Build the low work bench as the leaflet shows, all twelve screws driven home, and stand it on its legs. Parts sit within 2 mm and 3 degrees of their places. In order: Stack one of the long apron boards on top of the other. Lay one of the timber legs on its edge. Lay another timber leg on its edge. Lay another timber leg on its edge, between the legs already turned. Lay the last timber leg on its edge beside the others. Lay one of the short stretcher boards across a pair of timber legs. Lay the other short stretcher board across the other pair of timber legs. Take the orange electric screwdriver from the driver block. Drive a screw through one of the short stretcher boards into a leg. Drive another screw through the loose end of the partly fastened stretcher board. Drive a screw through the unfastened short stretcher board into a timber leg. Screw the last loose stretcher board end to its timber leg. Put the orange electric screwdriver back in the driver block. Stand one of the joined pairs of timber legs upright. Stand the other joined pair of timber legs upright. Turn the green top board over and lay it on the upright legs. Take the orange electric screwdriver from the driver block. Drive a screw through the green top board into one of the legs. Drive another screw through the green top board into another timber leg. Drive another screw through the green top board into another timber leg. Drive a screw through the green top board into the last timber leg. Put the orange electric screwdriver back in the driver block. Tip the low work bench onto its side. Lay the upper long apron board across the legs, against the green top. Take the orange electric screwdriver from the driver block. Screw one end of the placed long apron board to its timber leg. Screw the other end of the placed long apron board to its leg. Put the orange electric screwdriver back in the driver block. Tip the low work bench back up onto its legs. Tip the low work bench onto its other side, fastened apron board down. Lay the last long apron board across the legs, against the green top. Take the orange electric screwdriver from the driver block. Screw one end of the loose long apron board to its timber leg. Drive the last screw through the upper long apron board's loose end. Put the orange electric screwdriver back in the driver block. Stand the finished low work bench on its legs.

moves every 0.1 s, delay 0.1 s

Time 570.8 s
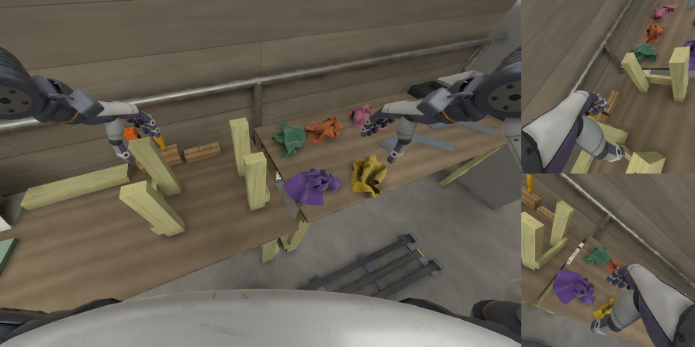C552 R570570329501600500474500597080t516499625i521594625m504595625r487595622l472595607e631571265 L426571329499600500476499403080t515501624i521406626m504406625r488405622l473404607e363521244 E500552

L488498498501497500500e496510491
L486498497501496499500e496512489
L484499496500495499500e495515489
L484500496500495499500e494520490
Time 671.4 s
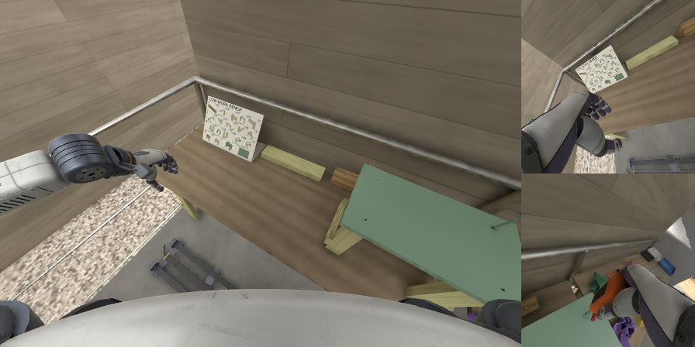C552 R679589300509599513600491502038t511519628i521572629m496571636r490543556l478542551e636530212 L427605328499600500476500403054t515487625i521419626m504418625r487419622l473416609e360554248 E500552

hold
hold
hold
hold
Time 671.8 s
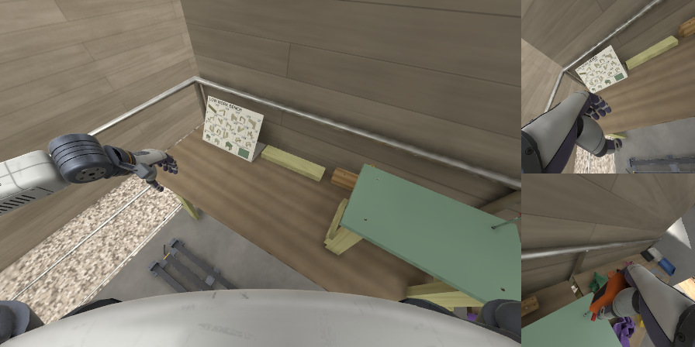C552 R679590300509599513600491502038t511519628i521572629m496572636r490543556l478542551e636530212 L427605328499600500476500403054t515487625i521419626m504418625r487419622l473416609e360554248 E500552

hold
R503518500
hold
hold
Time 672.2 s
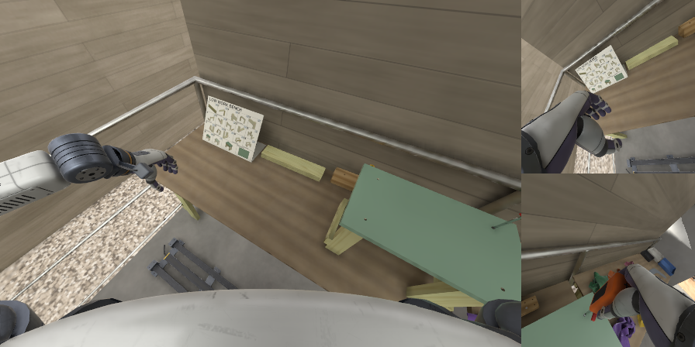C552 R679590300509599513600491502038t511519628i521572629m496572636r490543556l478542551e636530212 L427605328499600500476500403054t515487625i521419626m504418625r487419622l473416609e360554248 E500552

hold
R504518500
R503519500
R503520500
